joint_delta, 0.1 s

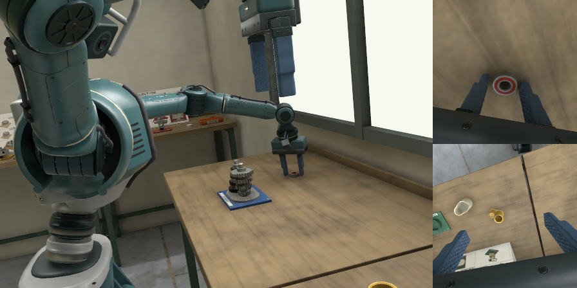R joints -13 125 42 103 -50 104 -145, 354 -325 376, 0 0 -100, 0 100 0, 110. L joints 88 40 -110 53 94 -70 66, 602 405 17, 8 11 -99, -80 60 0, 45. Torso joints 406. Base. Camera 195 -880 420, 12 97 -20, 98 -15 -14

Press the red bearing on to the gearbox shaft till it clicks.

L499500500500500500500460 B500500500
